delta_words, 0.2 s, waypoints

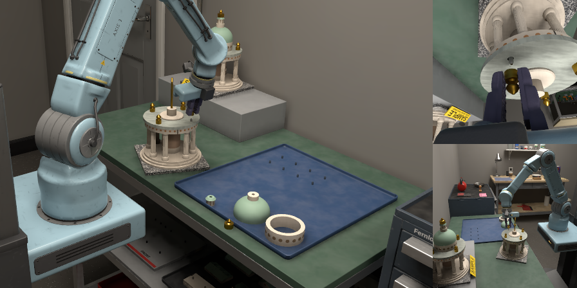R -33 556 1446, -18 96 20, -75 0 -66, 14. Camera 729, 2 42 91, 100 -5 0

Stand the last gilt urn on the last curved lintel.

R down 4 near 2 close 14
